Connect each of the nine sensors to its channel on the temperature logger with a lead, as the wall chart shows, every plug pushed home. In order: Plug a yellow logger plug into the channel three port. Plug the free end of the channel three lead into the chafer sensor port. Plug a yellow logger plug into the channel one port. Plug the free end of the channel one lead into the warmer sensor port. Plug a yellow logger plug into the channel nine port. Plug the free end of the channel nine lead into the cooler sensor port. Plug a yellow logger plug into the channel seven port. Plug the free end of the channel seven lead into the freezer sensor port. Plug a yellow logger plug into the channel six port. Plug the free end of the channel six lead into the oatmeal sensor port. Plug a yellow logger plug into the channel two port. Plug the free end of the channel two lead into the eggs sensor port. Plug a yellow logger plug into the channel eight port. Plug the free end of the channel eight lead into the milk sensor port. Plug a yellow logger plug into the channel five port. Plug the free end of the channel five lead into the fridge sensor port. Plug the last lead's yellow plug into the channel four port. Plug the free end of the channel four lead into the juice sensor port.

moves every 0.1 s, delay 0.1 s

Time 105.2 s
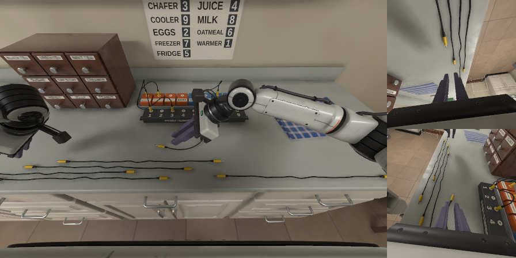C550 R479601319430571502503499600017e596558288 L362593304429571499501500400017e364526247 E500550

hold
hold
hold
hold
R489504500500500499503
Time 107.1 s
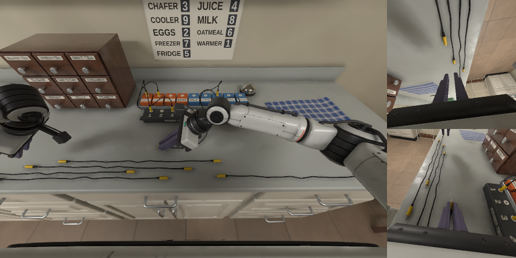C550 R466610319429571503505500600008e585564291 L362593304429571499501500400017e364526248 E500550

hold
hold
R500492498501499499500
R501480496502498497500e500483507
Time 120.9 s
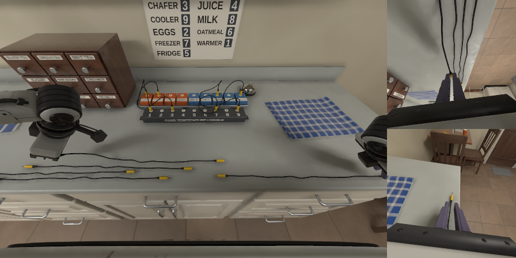C550 R645602291570571500500500400017e635536229 L393593303439579502513512401009e373521265 E500550

L552488514510489489500e522479523
L554491517510489488500e523483523
L554493516510490488500e521490521
L554494515511490488500e521492519
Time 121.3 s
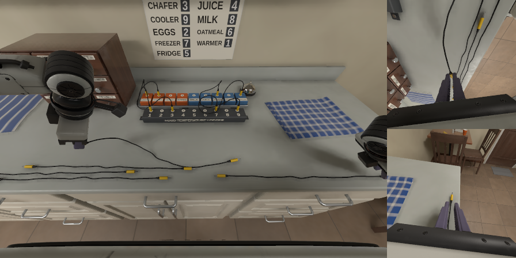C550 R645602291570571500500501400017e635536229 L419587310454589506533524409009e383514275 E500550

L554494515511489488500e521493518
L554493516511489487500e522494517
L554494516511490487500e524495517
L554495516511490488500e523496516
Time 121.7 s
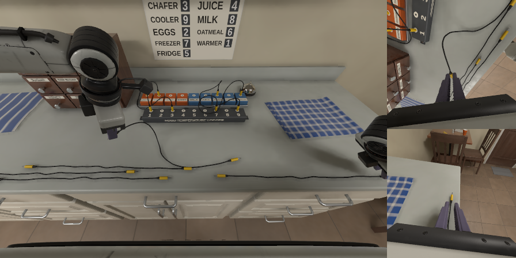C550 R645602291570571500500500400017e635536229 L443584316469594515553530421009e393510283 E500550

L554494516511490488500e526496516
L554494516511490488500e527496515
L554494516511489487500e527499514
L553495515511489487500e527504514
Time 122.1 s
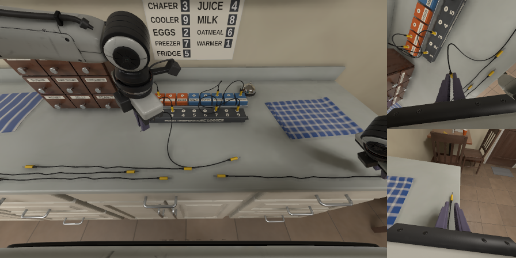C550 R645602291570571500500500400017e635536229 L467581323482595526570531436009e406509290 E500550

L551495515511490488500
L552494514512490488500
L553494514512490488500
L553494515511490488500
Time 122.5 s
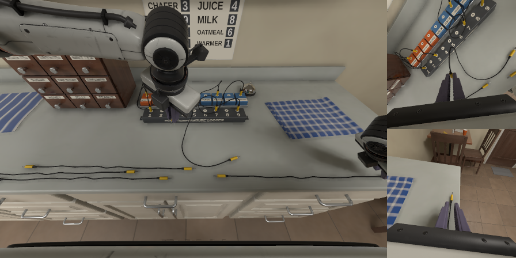C550 R645602291570571500500500400017e635536229 L490579329493591541584527454009e420510296 E500550

L551495519511490488500e536499506
L544495528511489488500
L534495537512489488500
L519499546512490488500
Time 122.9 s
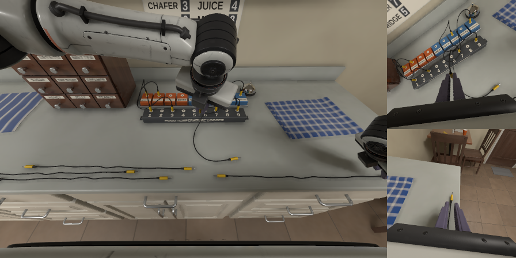C550 R645602291570571500500500400017e635536229 L509577341501584554595517473009e434511298 E500550

L507504551511491488500
L500516543510491489500
L496528531509492491500e499521505
L496532518508494493500e499520504
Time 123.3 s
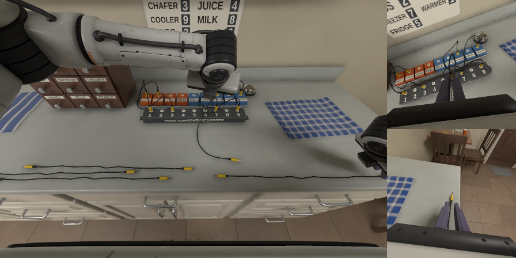C550 R645602291570571500500500400017e635536229 L512581357505576565599505486009e436519300 E500550

L497530509505496496500e500518503
L497524503503498498500e501513502
L498517501501499499500e499509501
L498510500
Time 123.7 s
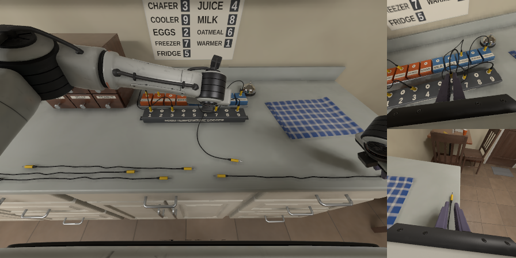C550 R645602291570571500500500400017e635536229 L511594361506571570600500492008e436525301 E500550

L499505500
hold
L500501499
hold
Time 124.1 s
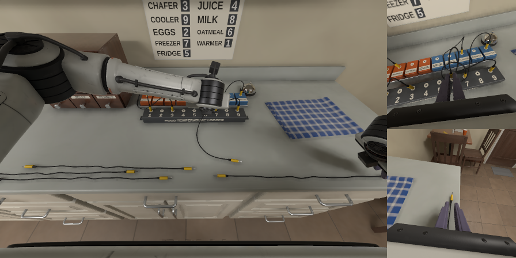C550 R645602291570571500500500400017e635536229 L511595361506571570600500492008e436526301 E500550

hold
hold
hold
hold
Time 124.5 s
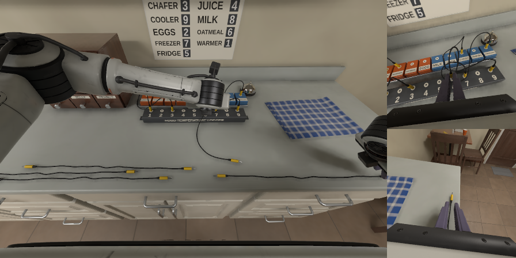C550 R645602291570571500500500400017e635536229 L510595361506571570600500492008e436526301 E500550

L499503500
L499505500
L500505500
L500504501
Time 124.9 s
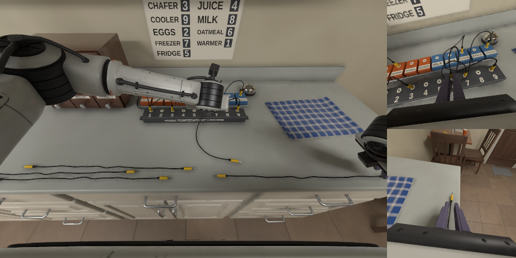C550 R645602291570571500500500400017e635536229 L510597361506571570600500492008e436527301 E500550

L500504501
L500506500
hold
hold
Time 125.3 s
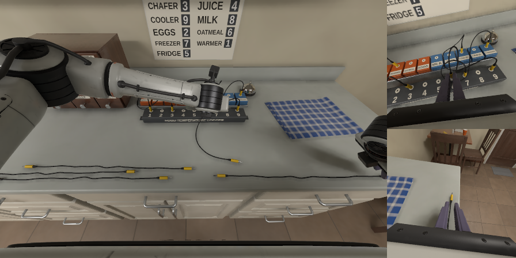C550 R645602291570571500500501400017e635536229 L510598361506571570600500492009e436528301 E500550

L499503500
hold
hold
hold
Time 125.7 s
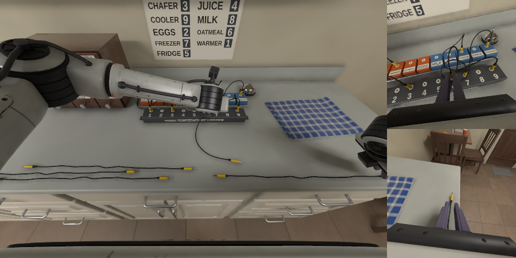C550 R645602291570571500500501400017e635536229 L510598361506571570600500492009e436528301 E500550

hold
L499507500
L499511500
L499513499
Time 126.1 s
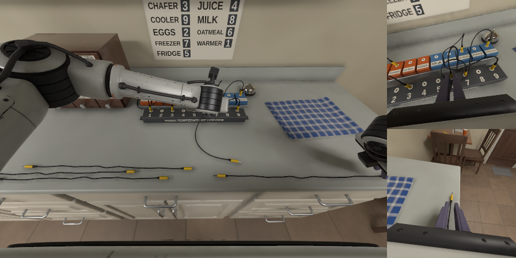C550 R645602291570571500500501400017e635536229 L510599361506570571600500492009e436529302 E500550

L499515499
L499515499
hold
hold
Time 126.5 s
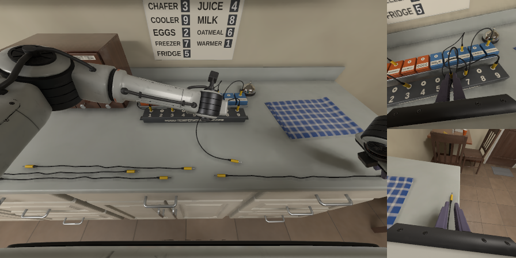C550 R645602291570571500500501400017e635536229 L510600362506569572600500492009e436530302 E500550

hold
hold
L500507499497500501514
L500504499497500501508
L500503499
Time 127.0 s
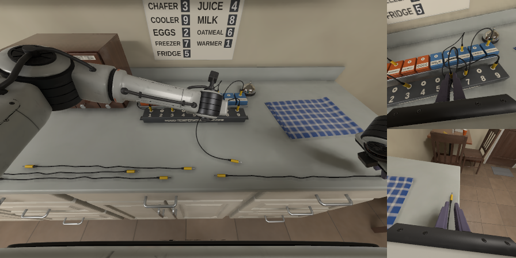C550 R645602291570571500500500400017e635536229 L510600361505570571600501492009e436530302 E500550

L500502498
L499497493
L499489488e496489499
L498479482e493482498
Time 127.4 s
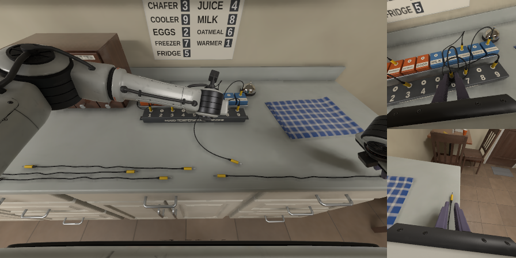C550 R645602291570571500500500400017e635536229 L510598358505571570600501492017e435528301 E500550

L497474476e493482498
L498473472498498498500e493482497
L500475471495496496500
L501484476491493494500
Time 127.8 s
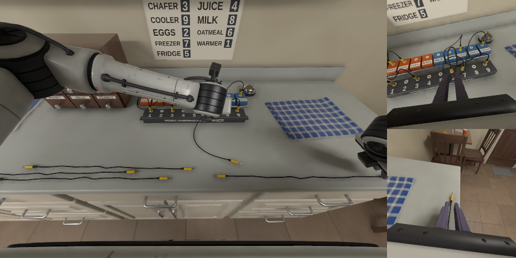C550 R645602291570571500500500400017e635536229 L509587346506573568600497494017e432520300 E500550

L502492481488490492500
L503497484487489491500
L503498485487490491500
L503499486488490491500
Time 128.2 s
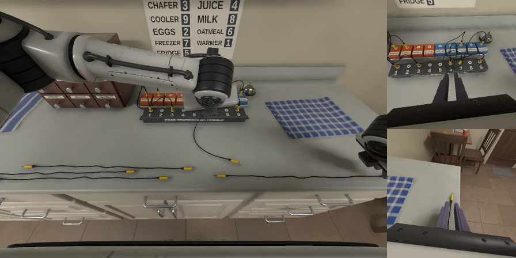C550 R645602291570571500500500400017e635536229 L510584339507582556599486509017e431521300 E500550

L503501486488490491500
L504502485487490491500
L504502485487490491500
L504503486488489491500
